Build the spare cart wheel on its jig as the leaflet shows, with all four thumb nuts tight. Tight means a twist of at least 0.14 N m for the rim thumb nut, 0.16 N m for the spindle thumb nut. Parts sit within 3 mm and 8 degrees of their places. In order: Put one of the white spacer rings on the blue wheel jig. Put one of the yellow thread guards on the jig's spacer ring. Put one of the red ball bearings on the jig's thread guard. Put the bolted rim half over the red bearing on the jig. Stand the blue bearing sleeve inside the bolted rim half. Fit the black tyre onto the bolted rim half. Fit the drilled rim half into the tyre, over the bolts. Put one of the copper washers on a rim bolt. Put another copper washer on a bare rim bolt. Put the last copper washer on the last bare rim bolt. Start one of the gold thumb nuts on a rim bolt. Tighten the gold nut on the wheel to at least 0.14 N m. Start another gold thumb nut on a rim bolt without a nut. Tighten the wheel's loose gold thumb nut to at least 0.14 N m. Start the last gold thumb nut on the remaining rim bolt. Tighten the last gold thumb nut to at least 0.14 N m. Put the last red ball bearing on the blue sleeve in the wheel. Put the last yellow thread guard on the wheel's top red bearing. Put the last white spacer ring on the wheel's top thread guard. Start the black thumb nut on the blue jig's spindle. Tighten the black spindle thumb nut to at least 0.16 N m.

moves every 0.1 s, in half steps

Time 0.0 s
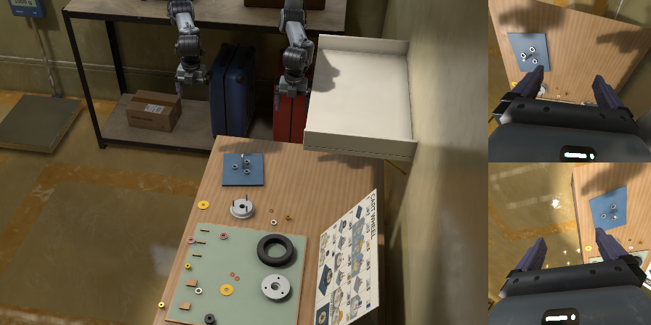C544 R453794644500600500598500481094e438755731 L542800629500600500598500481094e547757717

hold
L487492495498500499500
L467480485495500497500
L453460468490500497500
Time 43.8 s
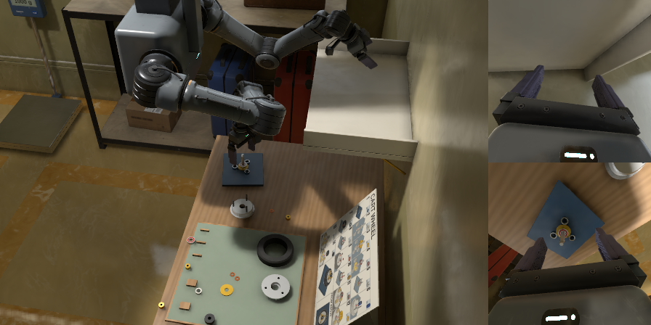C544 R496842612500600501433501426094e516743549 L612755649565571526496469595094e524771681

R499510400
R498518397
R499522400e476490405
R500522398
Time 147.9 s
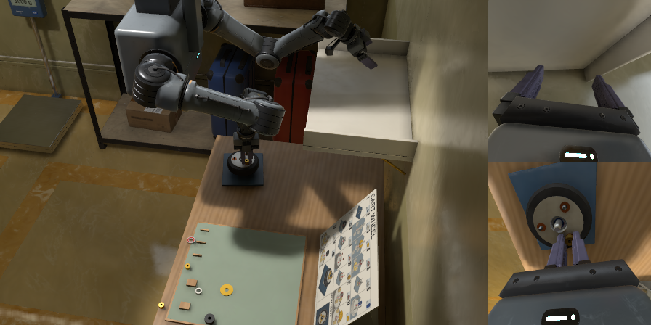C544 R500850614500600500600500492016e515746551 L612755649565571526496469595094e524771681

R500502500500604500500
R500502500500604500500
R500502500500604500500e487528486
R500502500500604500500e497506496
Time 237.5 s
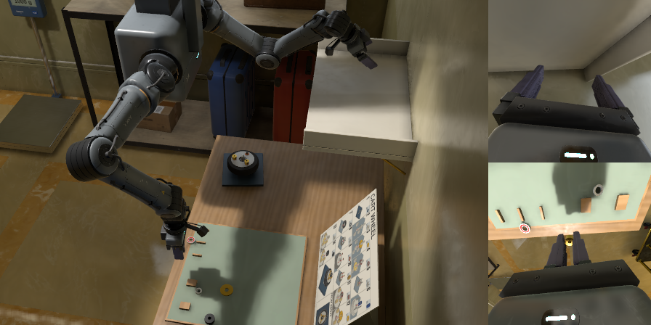C544 R447844505500600499493499400017e411715475 L612755649565571526496469595094e524771680

R540496599502490501500
R542496600502488501500
R542496600500488500500
R540496599500488500500e603574503
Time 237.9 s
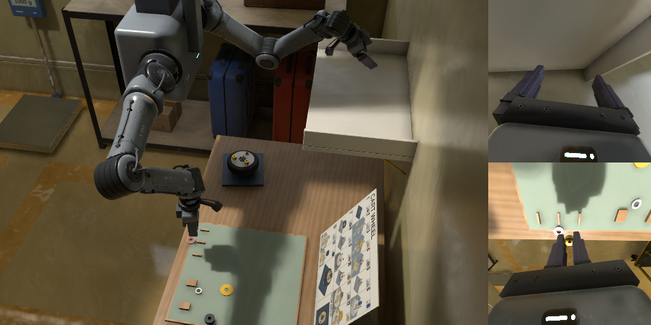C544 R457843527500600500502500400017e426728472 L612755649565571526496469595094e524771680

R540496599500488500500
R543496598500488500500
R540498599500488500500
R540496599500488500500
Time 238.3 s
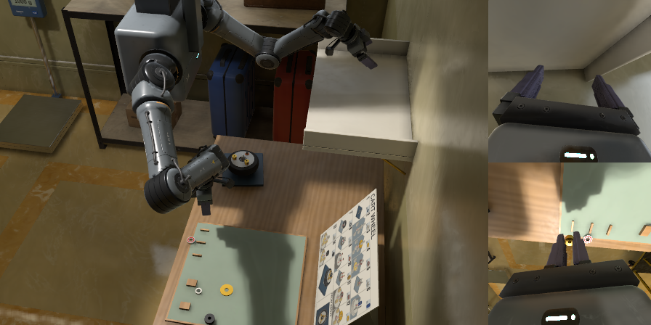C544 R466842548500600500512500401017e454746479 L612755649565571526496469595094e524771680

R540496599500488500500e651554590
R541496601500488500500e663524607
R542496600499488502500e658498621
R540494599499488502500e640476629
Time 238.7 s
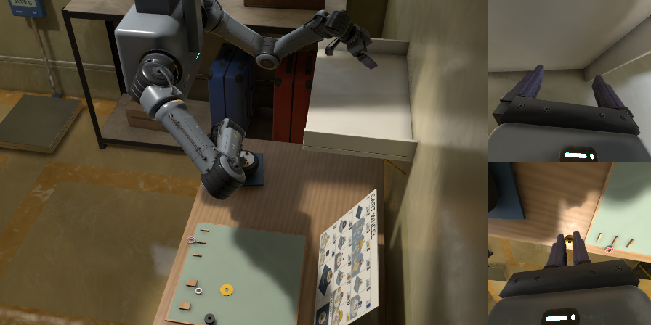C544 R476841570500600500521500402017e489752500 L612755649565571526496469595094e524771680

R540494599500488500500e620460632
R540496599500488500500e591464623
R538496599502488501500e564470618
R538496599502490501500e548470614
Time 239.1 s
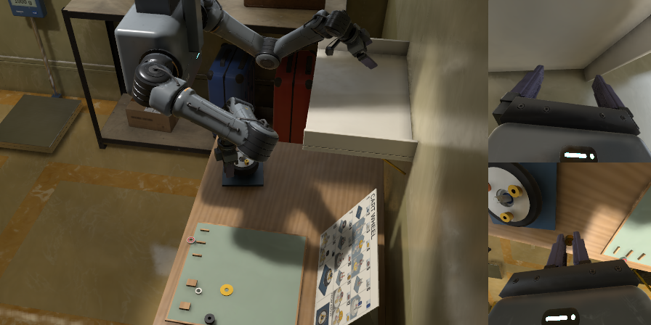C544 R485841592500600500530500404017e510745528 L612755649565571526496469595094e524771680

R540496599500490500500
R542500600500488500500
R538504598502488501500
R537508592
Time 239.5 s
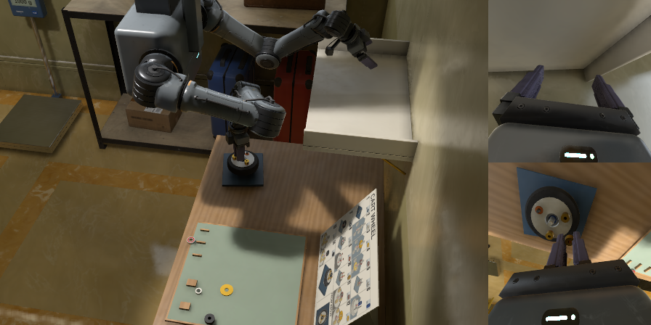C544 R494841614499600500538500407017e515743549 L612755649565571526496469595094e524771680

R534512581501496498500
R523512558
R513508534
R508504515
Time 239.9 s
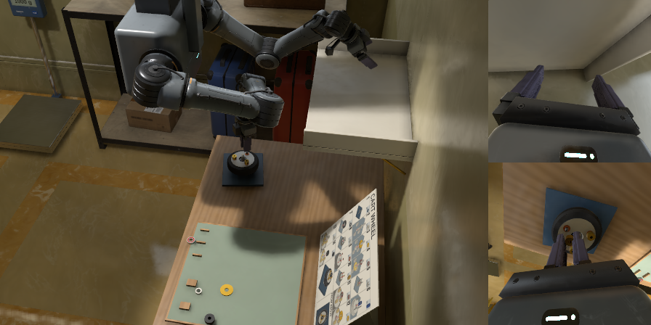C544 R500843627500600500539500408017e515745561 L612755649565571526496469595094e524771680

hold
hold
hold
R502508501
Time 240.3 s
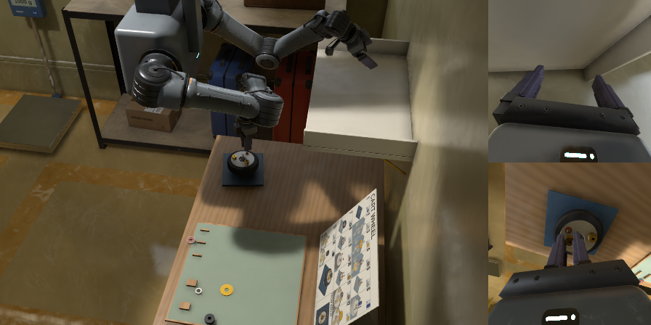C544 R500843627500600500539500408017e515745562 L612755649565571526496469595094e524771680

R503518504
R500520504
R500518504
R500516500
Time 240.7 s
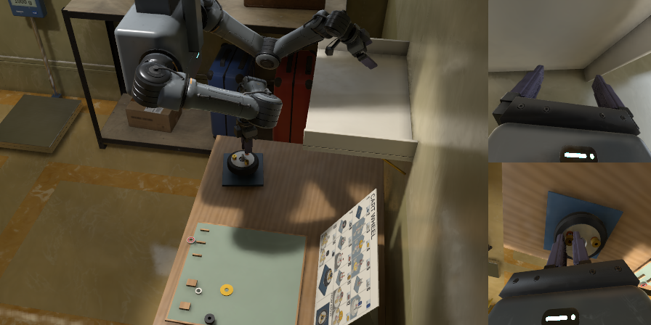C544 R501848628500600500539500408017e514747563 L612755649565571526496469595094e524771680

R500514500
hold
hold
hold
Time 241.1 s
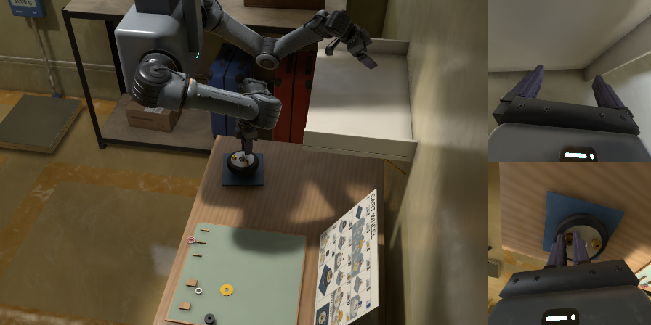C544 R501849628500600500539500408017e514748563 L612755649565571526496469595094e524771680

R500502500500516500500
R500504500500538500500
R500504500500566500500
R498502499500592500500
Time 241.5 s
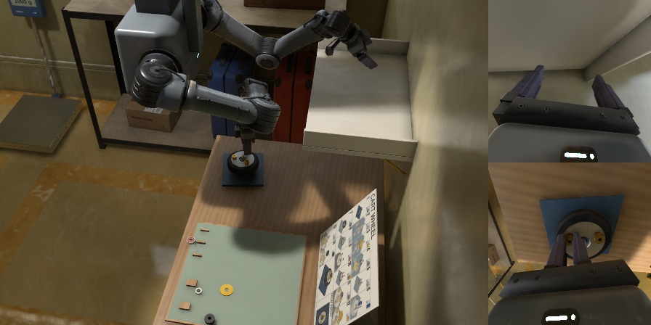C544 R501849628500600500512500401017e513752562 L612755649565571526496469595094e524771680

R498502499500604500500e495514493
R498502499500606500500e498504499
R498502499500604500500e502496501
R500502500500604500500e500500500
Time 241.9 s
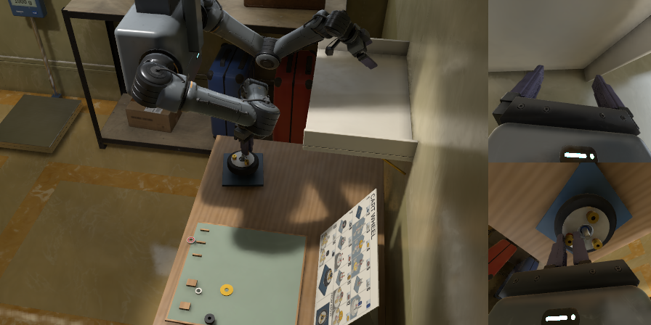C544 R501849628500600500430500429017e512753561 L612755649565571526496469595094e524771680

R500502500500606500500e500502500
R500502500500606500500e497506496
R500502500500604500500e498502499
R500502500500604500500e502496501
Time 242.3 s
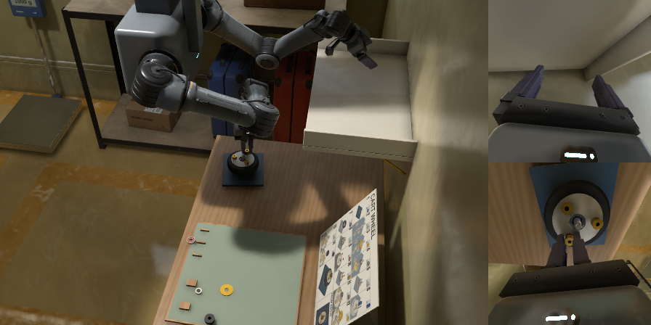C544 R501849628500600500400500502017e512754561 L612755649565571526496469595094e524771680

R500502500500606500500e500500500
R500502500500606500500e500500500
R500502500501604498500e497506496
R500502500501602498500
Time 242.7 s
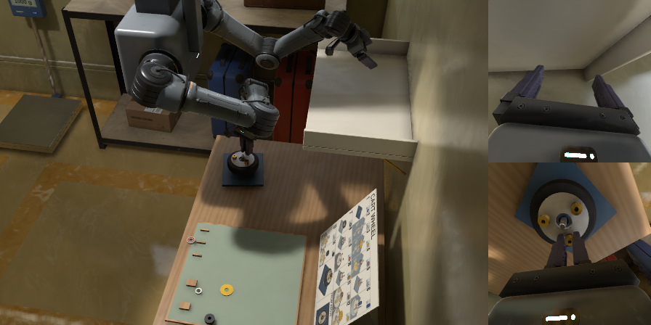C544 R501850628500600500431500573017e512754561 L612755649565571526496469595094e524771680

R500500500500594500500
R500502500500580500500
R500502500500546500500
R500500500500516500500
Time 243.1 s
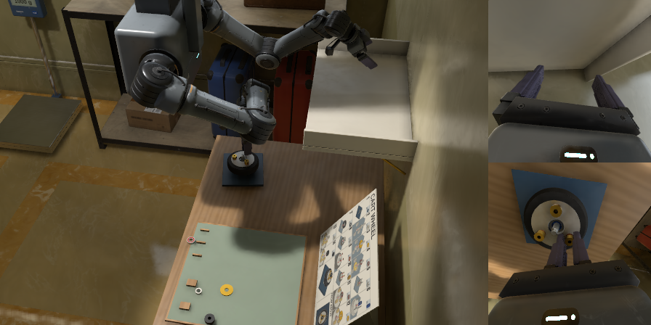C544 R501850628500600500472500596017e509760559 L612755649565571526496469595094e524771680

hold
hold
R500502500500498500515
R500502500500498500508
R500502500500500500500
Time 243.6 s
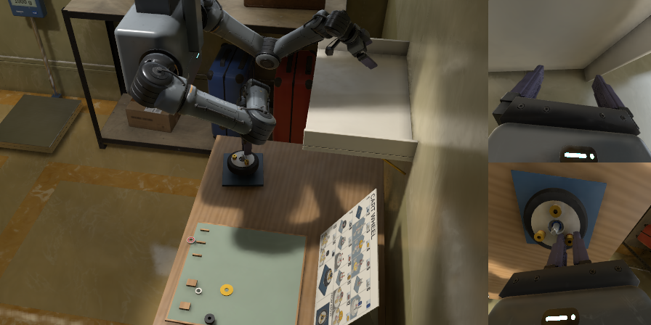C544 R501850628500600500473500596017e509760559 L612755649565571526496469595094e524771680

hold
hold
R500500500
R500496500e506490501
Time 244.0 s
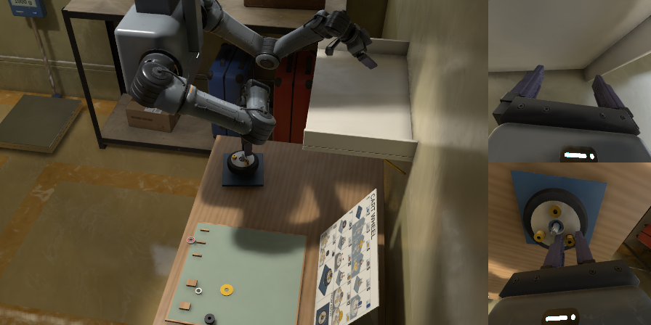C544 R501850628500600500473500596025e509760559 L612755649565571526496469595094e524771680

R500480500e514472503
R500468500500492500500e520458506
R501476498500454500500e519458508
R500492500500414500500e515466510
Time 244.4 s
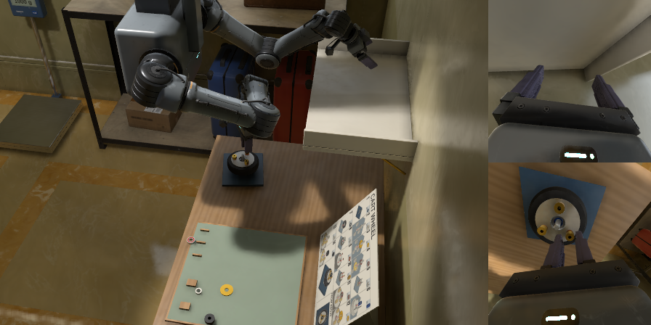C544 R501845628500600500459500591025e512752560 L612755649565571526496469595094e524771680

R498500499499396502500e513466514
R500500500499394502500
R502498501500392500500
R500500500500392500500
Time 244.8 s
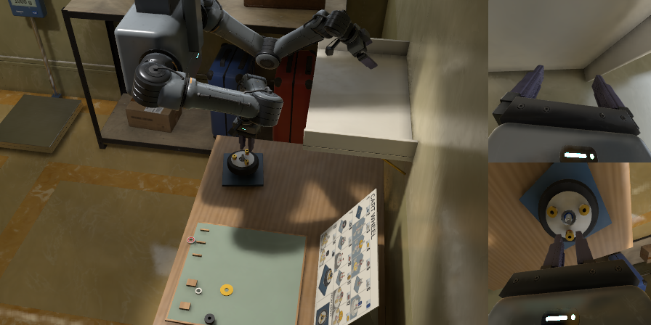C544 R501845628500600500410500543025e515745563 L612755649565571526496469595094e524771680

R500500500500394500500
R500500500500394500500
R500500500500392500500e504482509
R500500500500392500500e501500498
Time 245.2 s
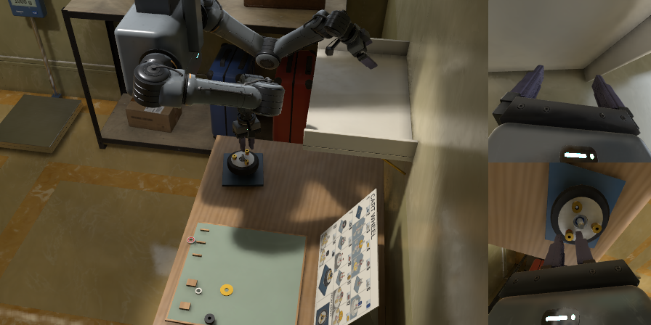C544 R501845628500600500412500453025e516739566 L612755649565571526496469595094e524771680

R499500502500394500500e500502496
R500500500500394500500e500498500
R500500500500392500500e499504497
R500500500500392500500e500500500
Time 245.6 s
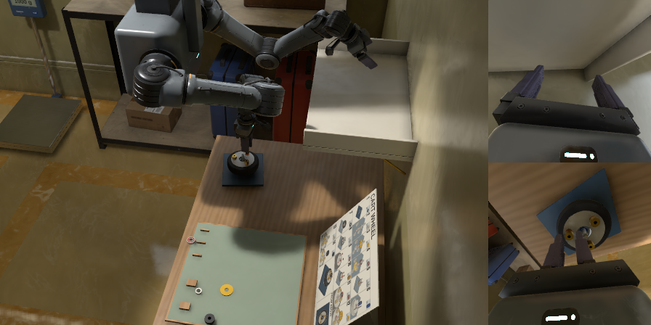C544 R501845628500600500474500403025e516740566 L612755649565571526496469595094e524771680

R500500500500394500500e501498498
R500500500500392500500e501498498
R500500500500392500500e500502500
R500500500500392500500e500502496
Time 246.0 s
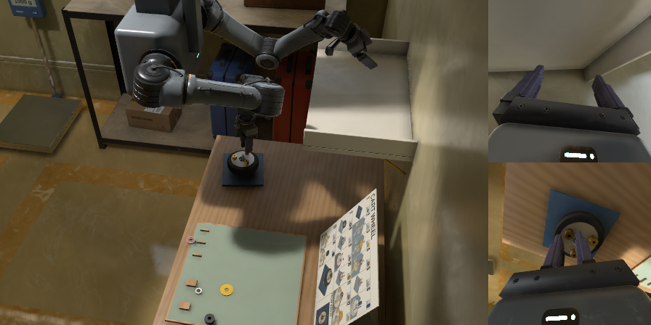C544 R501845628500600500553500415025e516740566 L612755649565571526496469595094e524771680

R500500500500394500500e500498500
R500500500500394500500e499502502
R500500500500392500500e500500500
R500500500500392500500e500500500
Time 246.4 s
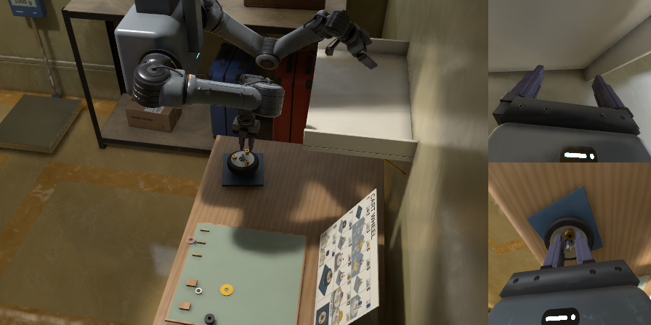C544 R500845628500600500598500481025e516740566 L612755649565571526496469595094e524771680

R500500500500392500500e499502502
R500500500500394500500e501498498
R500500500500394500500e500502496
R500500500500394500500
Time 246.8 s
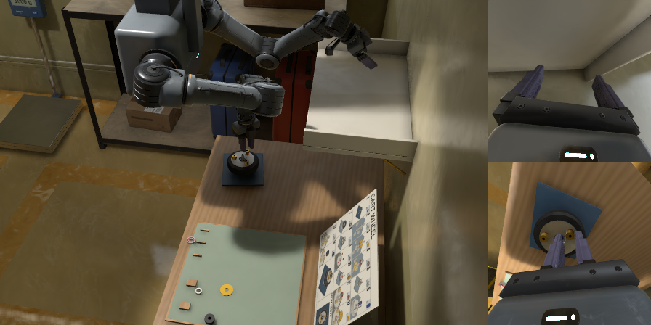C544 R501845628500600500581500559025e516740566 L612755649565571526496469595094e524771680

R500500500499404502500e503480511
R500500500500420500500
R500510500500452500500
R500520500
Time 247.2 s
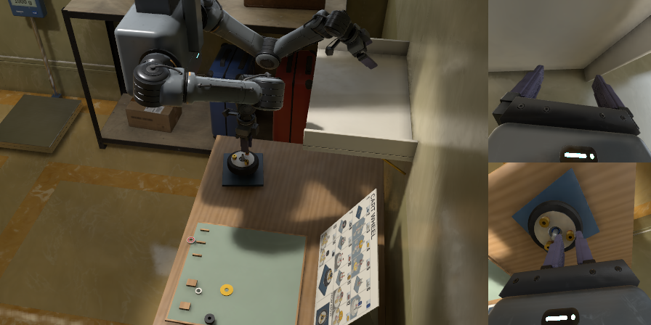C544 R500846628500600500535500594025e517736568 L612755649565571526496469595094e524771680

R500522500
R500516500e496522495
R500508500e497518494
hold
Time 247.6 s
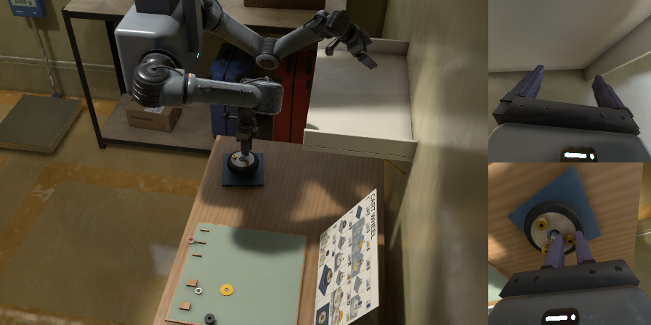C544 R500849628500600500534500594025e516740568 L612755649565571526496469595094e524771680

R500500500
hold
R500500500500500500475
hold
R502500501
hold
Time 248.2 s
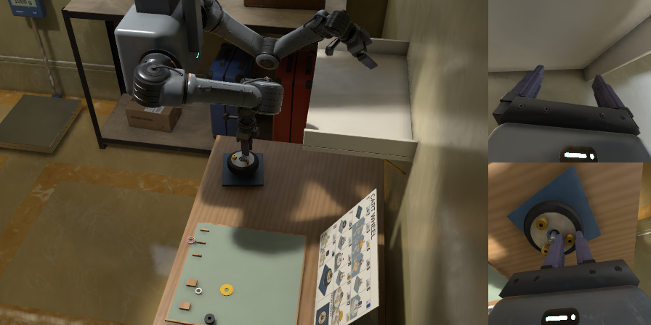C544 R501849628500600500535500594018e516740568 L612755649565571526496469595094e524771680

hold
hold
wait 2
R500500500500502500500
R500502500500516500500
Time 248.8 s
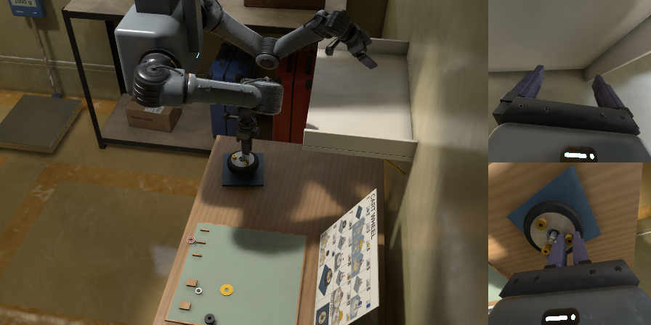C544 R501849628500600500537500593017e516740568 L612755649565571526496469595094e524771680

R500502500500536500500
R500502500500566500500
R500502500500590500500
R500502500500600500500
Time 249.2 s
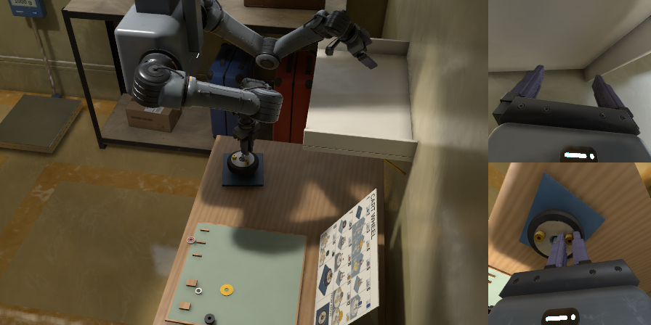C544 R501849628500600500580500561017e515745565 L612755649565571526496469595094e524771680

R500502500500604500500
R500502500500604500500
R500502500500604500500
R500502500500604500500e490524488
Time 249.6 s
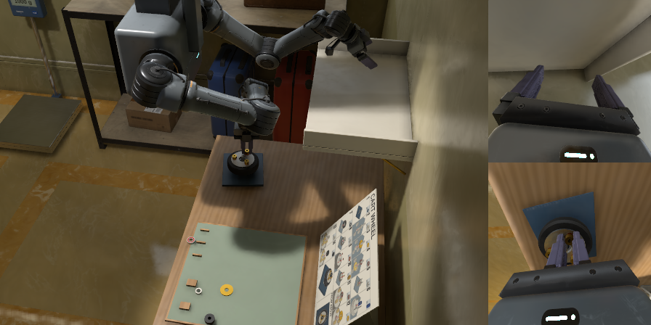C544 R501849628500600500599500486017e512753562 L612755649565571526496469595094e524771680

R500502500500602500500e496512495
R500502500500604500500e502498501
R500502500500604500500e502496501
R500502500500602500500e500498500
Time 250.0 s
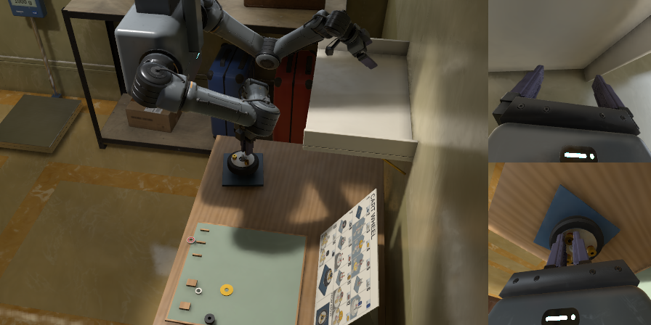C544 R501849628499600500559500420017e512753561 L612755649565571526496469595094e524771680

R500502500500602500500e496506498
R500502500500604500500e498504499
R500502500500604500500e501498503
R500502500500602500500e500502500
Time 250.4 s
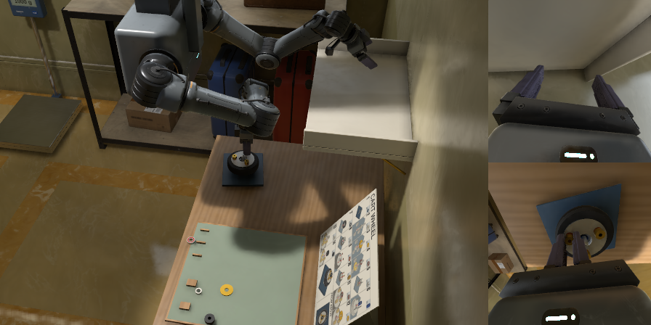C544 R501850628500600500485500401017e512753561 L612755649565571526496469595094e524771680

R500502500500602500500e500502500
R500502500500604500500e498504499
R500502500500604500500e501498503
R500502500500602500500e498504499
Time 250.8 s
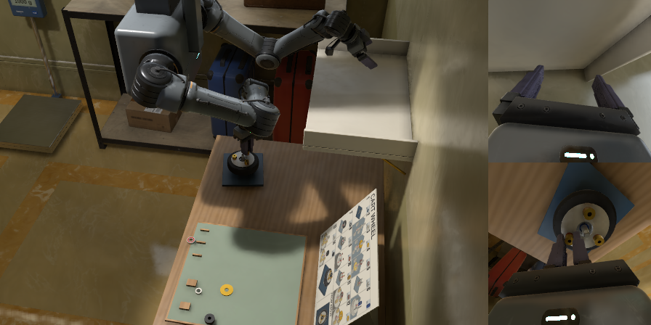C544 R501850628500600500419500441017e512754561 L612755649565571526496469595094e524771680

R500502500500602500500e500500500
R500502500500604500500e500500500
R500500500500602500500e500500500
R500500500500602500500e502496501
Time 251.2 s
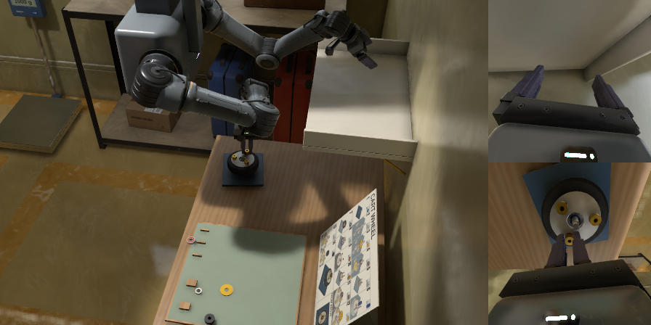C544 R501850628500600500401500515017e512754561 L612755649565571526496469595094e524771680

R500500500500604500500e500500500
R500500500500604500500e498502499
R500500500500602500500e498504499
R500500500500592500500
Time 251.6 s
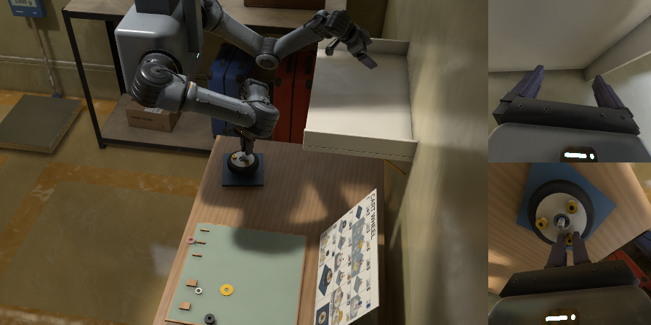C544 R501850628500600500440500580017e512754561 L612755649565571526496469595094e524771680

R498500499500576500500
R500500500500544500500
hold
R500500500500502500500
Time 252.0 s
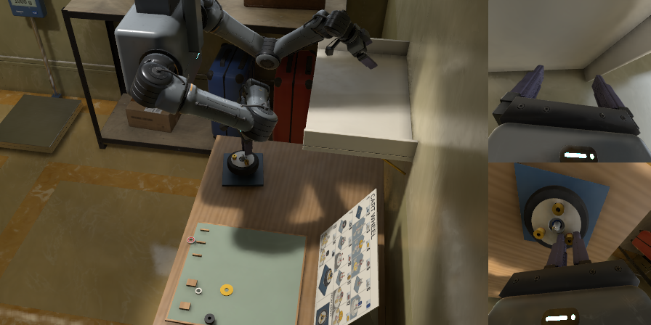C544 R501850628500600500465500594017e510757560 L612755649565571526496469595094e524771680

hold
R500500500500500500515
R500500500500500500508
hold
hold
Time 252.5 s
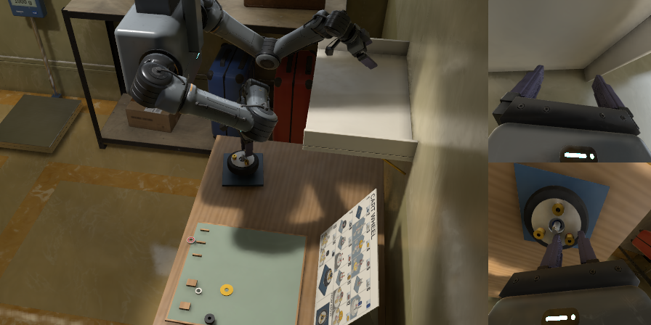C544 R501850628500600500465500594032e510757560 L612755649565571526496469595094e524771680

hold
hold
R500498500
R500482500e506486501
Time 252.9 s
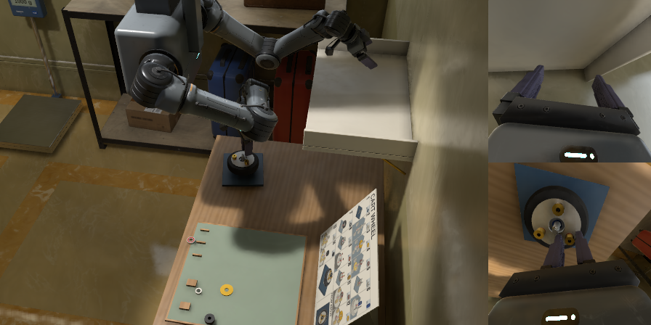C544 R501849628500600500465500594025e510757560 L612755649565571526496469595094e524771680

R500468500500492500500e518462505
R500476500500456500500e522448514
R500494500499416502500e518452517
R499500502499398502500
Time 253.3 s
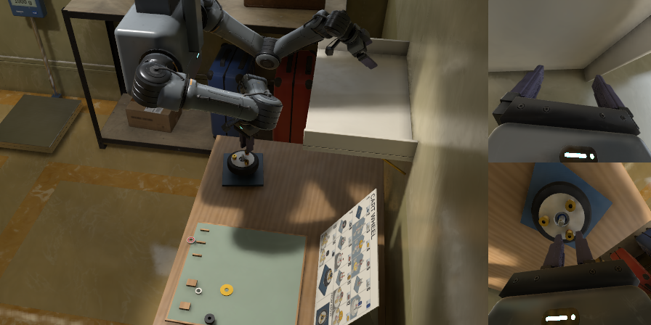C544 R501845628500600500429500570025e514748562 L612755649565571526496469595094e524771680

R500500500500394500500
R500500500500394500500e507478508
R501500498500394500500
R499500502500394500500
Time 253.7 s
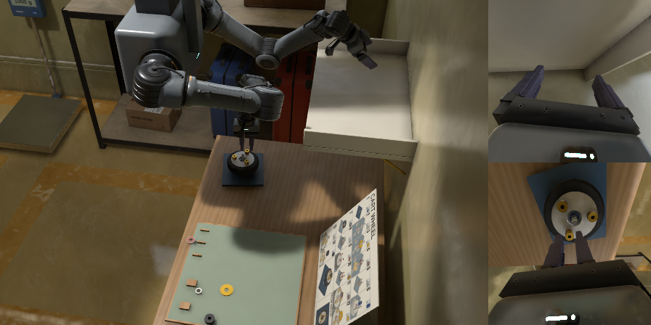C544 R501845628500600500400500496025e516742565 L612755649565571526496469595094e524771680

R500500500500394500500e504480509
R500500500500394500500e501496498
R500500500500394500500e499504497
R500500500500394500500e500498500
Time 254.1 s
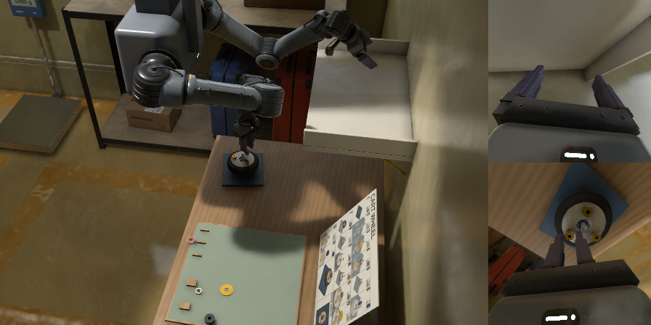C544 R501845628500600500434500425025e516740566 L612755649565571526496469595094e524771680

R500500500500394500500e500502496
R500498500500394500500e500500500
R500500500500394500500e500500500
R500500500500394500500e500502496
